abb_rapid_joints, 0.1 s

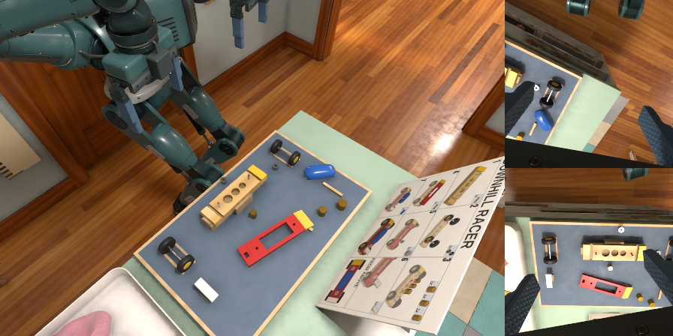R joints -4 122 31 108 -51 102 -148, 332 -348 361, 0 0 -100, 0 100 0, 110. L joints 110 10 -72 94 -68 109 -89, 351 -18 333, 0 0 -100, 0 100 0, 110. Torso joints 330. Base. Camera 681 -655 758, -27 52 -81, 89 46 0
T_ROB_R: MoveAbsJ [-3.9,121.6,31.5,107.8,-51.0,101.9,-147.8], vmax, fine, tool0;
T_ROB_R: g_MoveTo 110.0;
T_ROB_L: MoveAbsJ [109.7,10.3,-71.7,94.3,-67.8,109.1,-89.0], vmax, fine, tool0;
T_ROB_L: g_MoveTo 110.0;
Set_torso [330.0];
Set_base [0.0,0.0,0.0];

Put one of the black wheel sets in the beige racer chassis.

T_ROB_R: MoveAbsJ [-4.0,121.7,31.5,107.8,-51.0,101.9,-147.8], vmax, fine, tool0;
T_ROB_L: MoveAbsJ [109.7,10.5,-71.6,94.4,-67.8,109.1,-89.0], vmax, fine, tool0;
Set_base [13.5,18.1,4.3];
